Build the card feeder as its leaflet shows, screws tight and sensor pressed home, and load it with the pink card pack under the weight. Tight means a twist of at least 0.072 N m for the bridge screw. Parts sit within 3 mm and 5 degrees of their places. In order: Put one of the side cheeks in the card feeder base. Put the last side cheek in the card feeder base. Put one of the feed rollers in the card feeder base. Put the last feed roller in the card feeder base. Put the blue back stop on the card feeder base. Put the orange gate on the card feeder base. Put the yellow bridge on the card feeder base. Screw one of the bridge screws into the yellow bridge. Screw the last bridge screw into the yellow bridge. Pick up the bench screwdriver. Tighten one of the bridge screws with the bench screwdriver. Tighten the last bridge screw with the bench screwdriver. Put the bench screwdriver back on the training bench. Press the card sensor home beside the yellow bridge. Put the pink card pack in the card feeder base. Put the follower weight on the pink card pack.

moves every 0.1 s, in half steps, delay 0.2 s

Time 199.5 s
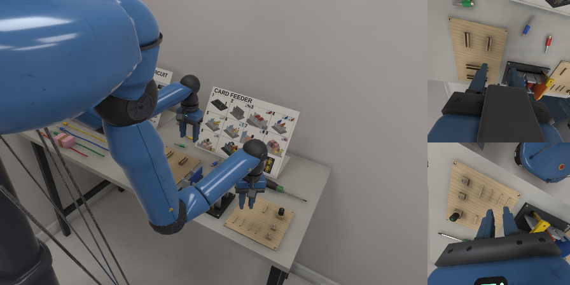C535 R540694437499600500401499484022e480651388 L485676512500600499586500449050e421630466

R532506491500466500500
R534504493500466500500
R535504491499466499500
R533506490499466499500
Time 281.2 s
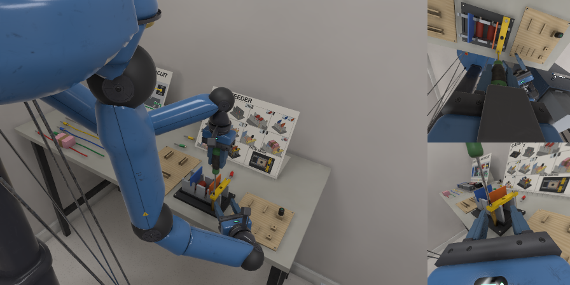C535 R519694441471508595596500530050e472644377 L512659451500600499578499438030e434618440

L497504497501606501500
L496504499500606500500
L496504499500606500500
L496504499501606501500
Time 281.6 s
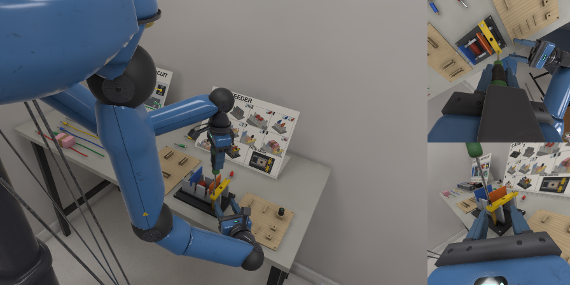C535 R519694441471508595596500530050e471644377 L512659450500600500511500401030e434619439

L497504500501606501500
L497504500501606501500
L496504502501606501500
L496504502501606501500
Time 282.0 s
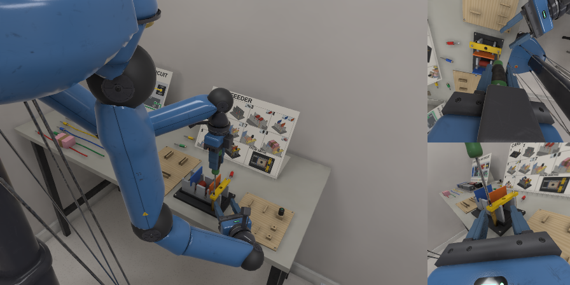C535 R519694441471508595596500530050e471644377 L511659450500600500436500423030e434619439

L496504502501608501500
L496504502501608501500
L496504504501606501500
L496504504501606501500
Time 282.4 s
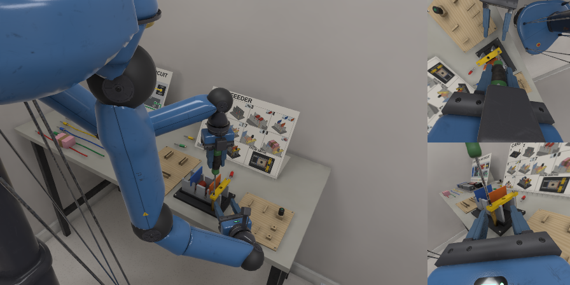C535 R519694441471508595596500530050e471644377 L511659449500600500400500492030e433619439

L499504504501606501500
L499504504501602501500
L499504504501584501500
L499504504503560500500
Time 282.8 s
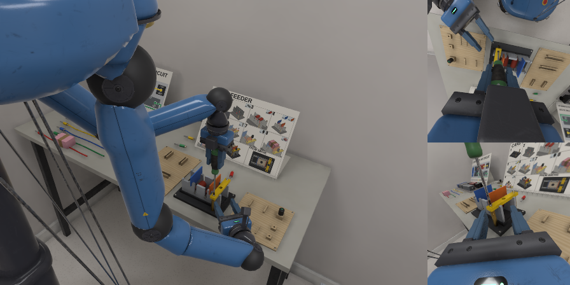C535 R519694441471508595596500530050e471644377 L510659450500600500425500566030e433619439

L500504503503532500500
L500504503501512501500
hold
hold
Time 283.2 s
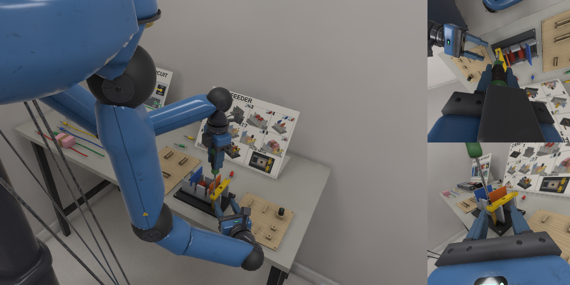C535 R519694441471508595596500530050e471644377 L510659450501600500454500589030e434619440

L499498501
L499494501
L499492501
L499492501503496500500
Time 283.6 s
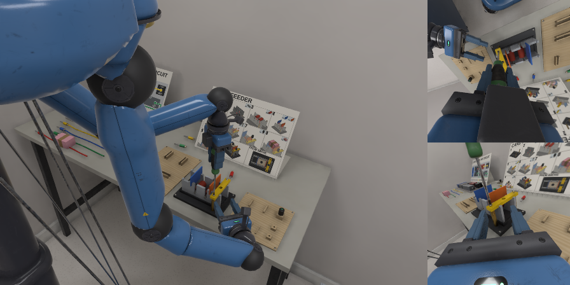C535 R520694441471508595596500530050e471644377 L510659450500600500454501589030e433619440

L499496499501478499500
L499498499500454500500
L500498497500428500500
L500498497500406500500
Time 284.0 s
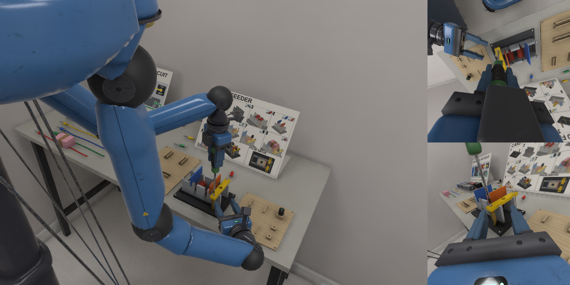C535 R519694441471508595596500530050e471644377 L510658450501600501444500583030e434619439

L500500497500398500500
L500500497500396500500
L501498496500396500500
L503498497500396500500
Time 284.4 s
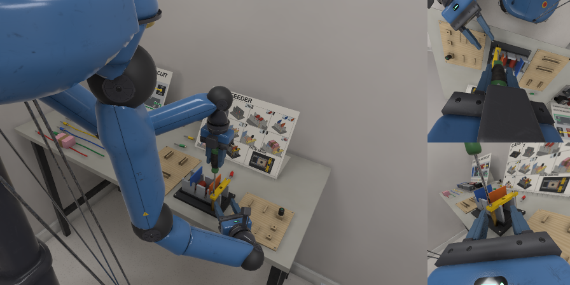C535 R519694441471508595596500530050e471644377 L510658450500600501404500526030e434619439

L501498499500396500500
L501500499500396500500
L501500499500396500500
L503500500500396500500
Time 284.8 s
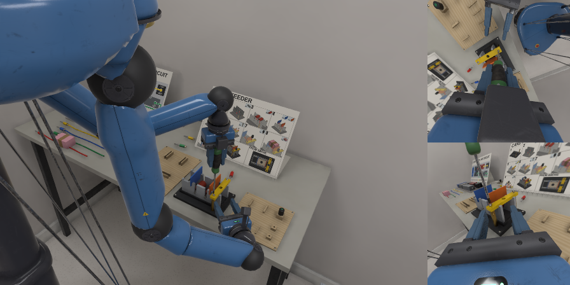C535 R519694441471508595596500530050e471644377 L511658450500600501414500450030e434619439

L503498500500396500500
L501498501500394500500
L501498501500394500500
L501500501500396500500
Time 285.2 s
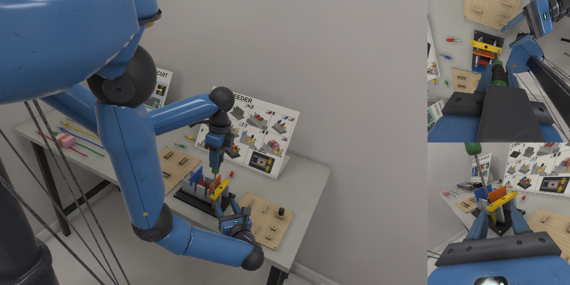C535 R519694441471508595596500530050e471644377 L512658450499600500475500403030e435618439

L500500503500396500500
L500498503501396499500
L500498503501396499500
L499500501500394500500
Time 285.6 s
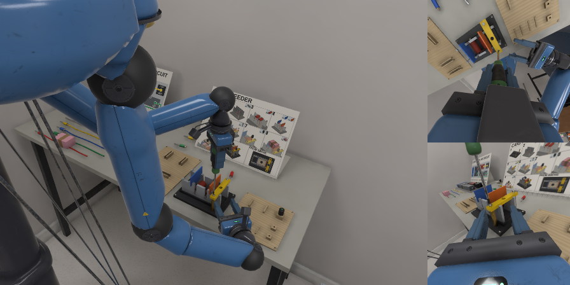C535 R519694441471508595596500530050e471644377 L512658451499600500552500415030e435618439

L499500501499396499500
L499498501499396499500
L497498503500396500500
L497498503500400500500
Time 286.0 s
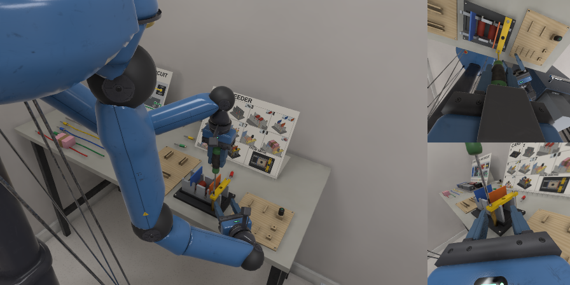C535 R519694441471508595596500530050e471644377 L512658451500600499598500478030e435618440

L499500501500418500500
L497500500500440500500
L499502499500468500500
L500506500500490500500
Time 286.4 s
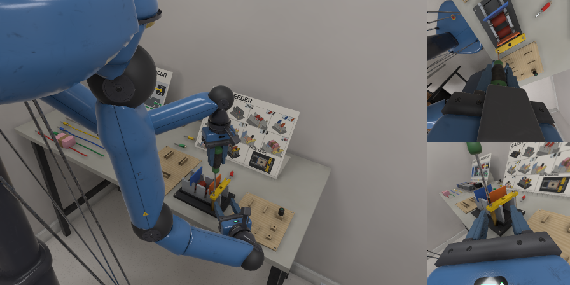C535 R519694441471508595596500530050e471644377 L511658451500600499590500544030e434618440

L500506500
L500506500500504500500
L500504500501522499500
L500504500501546499500
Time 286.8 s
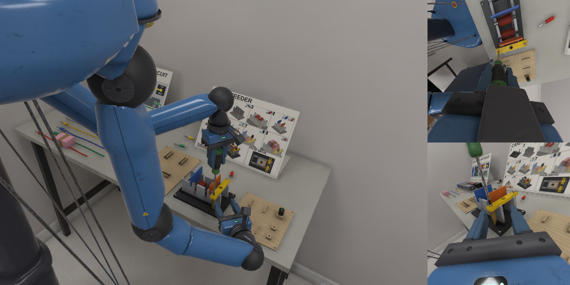C535 R519694441471508595596500530050e471644377 L511659451500600499586500552030e434618440

L501504501500572500500
L503504500501594501500
L501504499501604501500
L500504497500606500500
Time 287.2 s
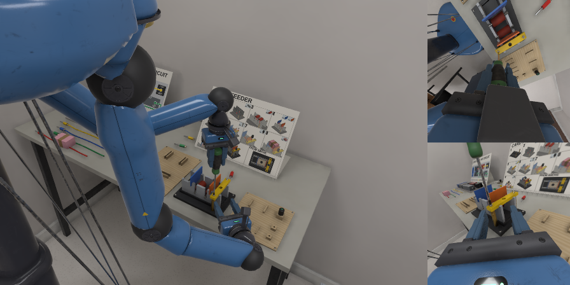C535 R519694441471508595596500530050e471644377 L511659451500600499599500513030e435618440

L500504497500606500500
L500504497500606500500
L499504499500606500500
L497504497500608500500
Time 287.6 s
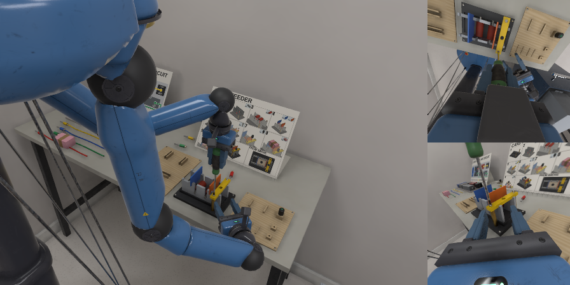C535 R519694441471508595596500530050e472644377 L512659451500600500579500438030e435618439

L497504497501608501500
L497504497501606501500
L497504500501606501500
L497504500500606500500
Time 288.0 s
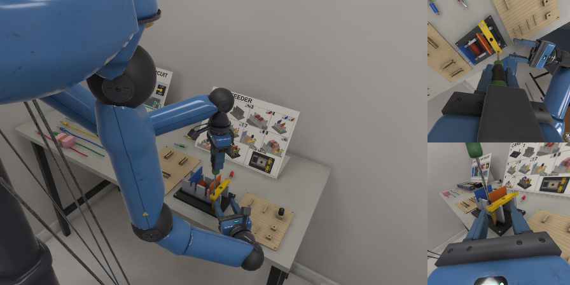C535 R519694441471508595596500530050e471644377 L512659450500600500510500401030e434619439

L494504500501606501500
L494504500501606501500
L496504502501608501500
L496504502501606501500
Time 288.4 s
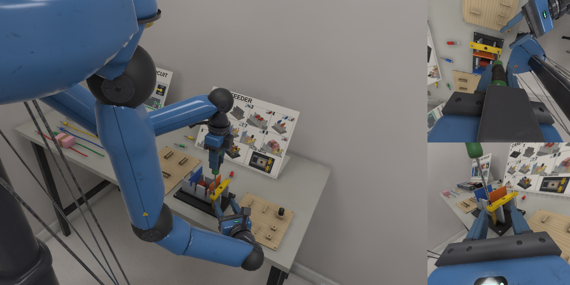C535 R519694441471508595596500530050e471644377 L511659450500600500436500423030e434619439

L496504502501606501500
L496504504501606501500
L496504504501606501500
L497504503501606501500
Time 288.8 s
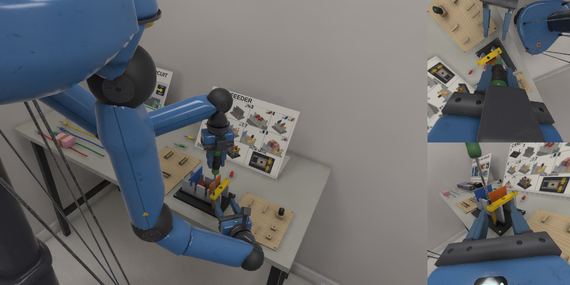C535 R519694441471508595596500530050e471644377 L511659450501600500400501492030e433619439

L497504503503606500500
L499504504503602500500
L499504504501584501500
L499504504501562501500
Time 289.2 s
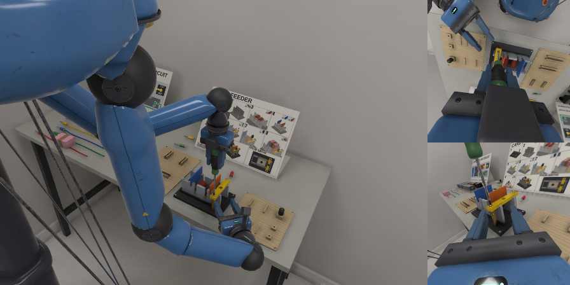C535 R519694441471508595596500530050e471644377 L510659450501600500424501565030e433620439

L499504504501534501500
hold
L499504501
hold
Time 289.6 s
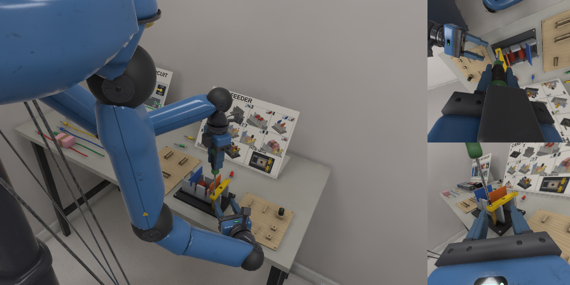C535 R519694441471508595596500530050e471644377 L510659450501600499454501589030e433619440

L499502501503502500506
L499498501
L500494500501500501500
L500492500
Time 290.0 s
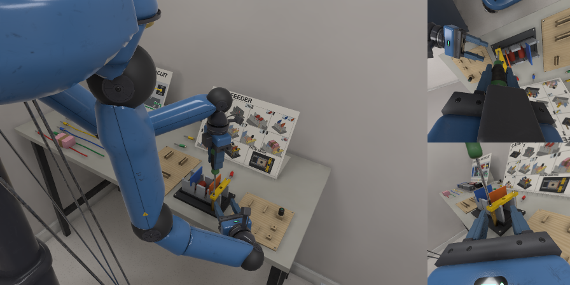C535 R519694441471508595596500530050e471644377 L510659450501600500454501589030e433620439

L500494500501496501500
L499496499500478500500
L499496499500454500500
L500498497500428500500
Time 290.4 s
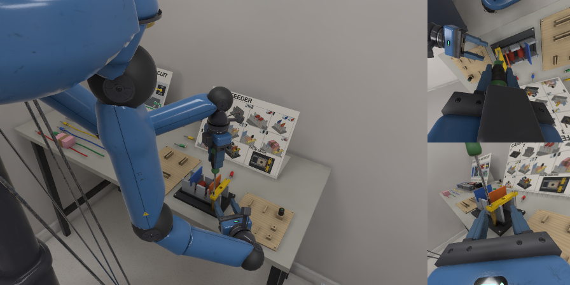C535 R519694441471508595596500530050e471644377 L510658450500600501451500587031e434619439

L501500499500408500500
L501500499500398500500
L501498499500396500500
L501498499500396500500
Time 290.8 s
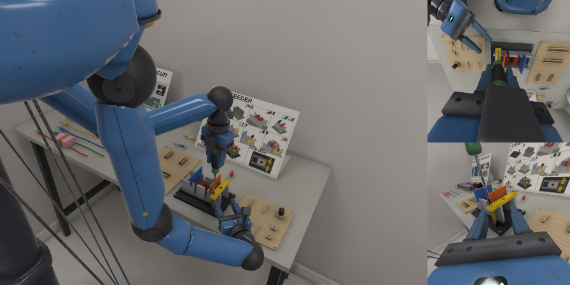C535 R519694441471508595596500530050e471644377 L511658450500600500411500545031e434619439

L500498500500396500500
L500500500500396500500
L500500500500394500500
L501498499500394500500
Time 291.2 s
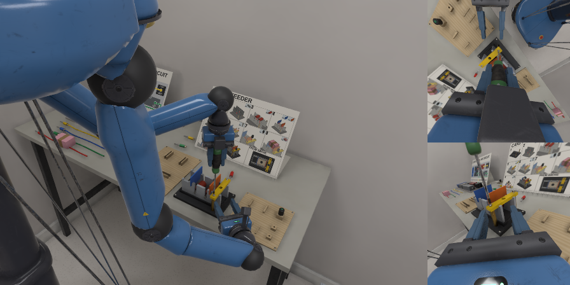C535 R519694441471508595596500530050e471644377 L511658450500600500405500468031e434619439

L503498500500396500500
L501500501500396500500
L499500501500396500500
L499498501500396500500
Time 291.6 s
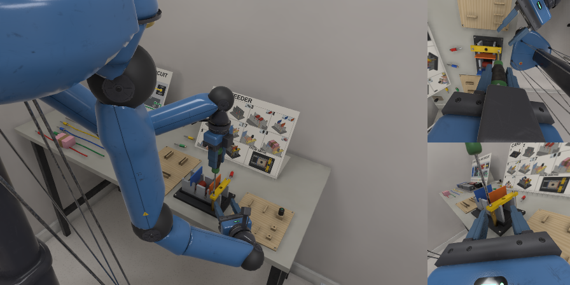C535 R519694441471508595596500530050e471644377 L512658450499600500457500410031e434618439

L500498503500396500500
L500498503500396500500
L500498500500396500500
L500498500500394500500
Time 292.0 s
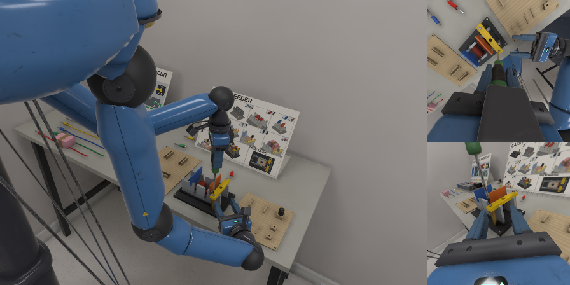C535 R519694441471508595596500530050e471644377 L511658451499600500534500406031e435618440

L499500501500394500500
L499500501500396500500
L497500500500396500500
L497500500500396500500
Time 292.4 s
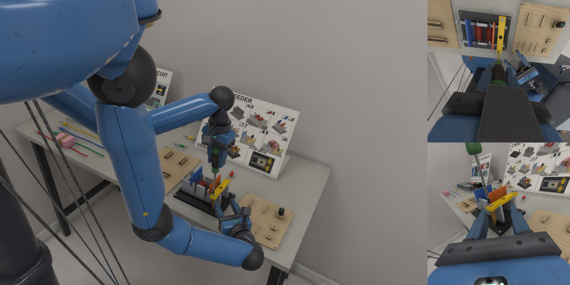C535 R519694441471508595596500530050e471644377 L511658451500600500591500459031e435618440

L497500500500398500500
L497498500500418500500
L499498499500442500500
L500502500500468500500
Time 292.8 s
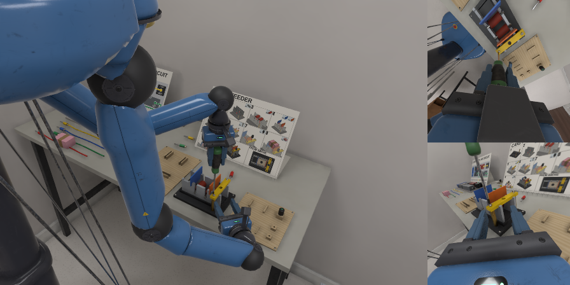C535 R519694441471508595596500530050e471644377 L511658451500600499594500534031e434619440

L500506500
L500508500501498499500
L499508499500504500500
L497504500501522501500
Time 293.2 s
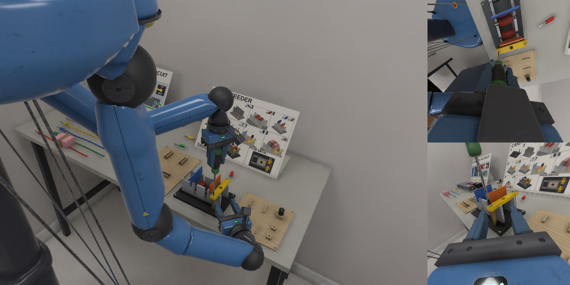C535 R519694441471508595596500530050e471644377 L511659451501600499586500552031e434619440

L499504501501546501500
L500504500500574503500
L500504500500594503500
L500504500500604503500
